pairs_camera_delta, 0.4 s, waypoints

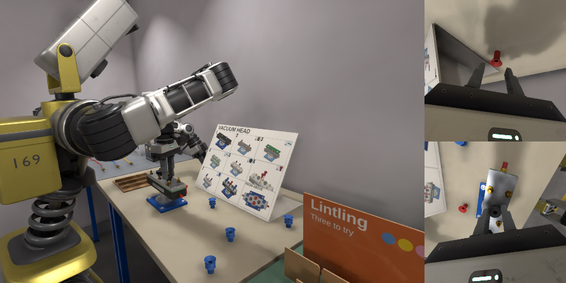R -160 120 874, 5 98 20, -45 20 -87, 26. L -17 122 1178, 53 85 4, 25 -20 95, 44. Base. Camera 405, -5 -98 -20

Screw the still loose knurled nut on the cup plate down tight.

R: position x=+0 y=+0 z=+1 rotation rx=-1.7 ry=-34.1 rz=-6.8 grip=+15 | L: position x=+1 y=+16 z=+3 | base forward=+0 left=+0 turn_left=+0.0
